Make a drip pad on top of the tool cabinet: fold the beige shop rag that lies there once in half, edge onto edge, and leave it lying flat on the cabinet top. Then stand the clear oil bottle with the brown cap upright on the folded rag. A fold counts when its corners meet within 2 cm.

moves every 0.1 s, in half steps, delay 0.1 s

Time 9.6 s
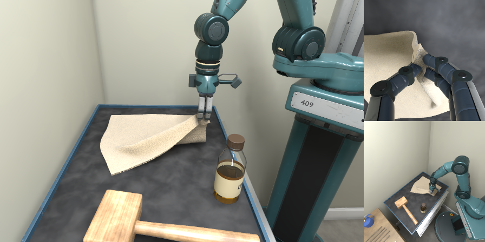C530 R518578397500600500501500400001t500489623i510505624m490504624e554477405

R504526586
R502532571
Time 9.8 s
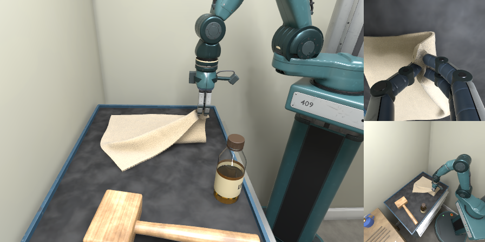C530 R519581410501600500501500400001t500489623i510505624m490504624e552478413

R501534558
R501530542
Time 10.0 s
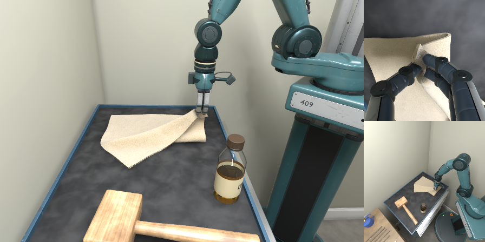C530 R519585416501600500501500400001t500489623i510505624m490504624e549480417

R501522527
R501512513
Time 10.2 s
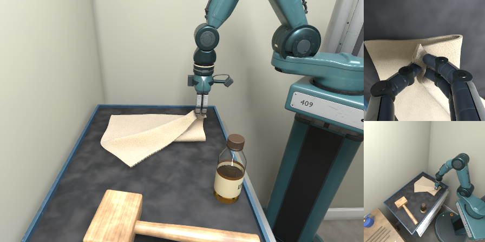C530 R518587419501600500501500400001t500489623i510505624m490504624e548481419

hold
hold
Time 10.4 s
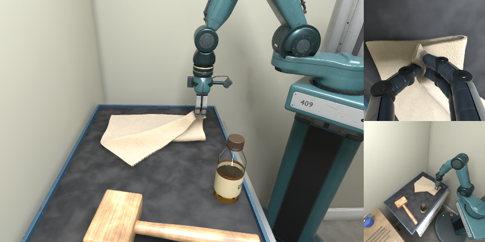C530 R518588420501600500501500400001t500489623i510505624m490504624e547482420

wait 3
R502498499
hold
hold
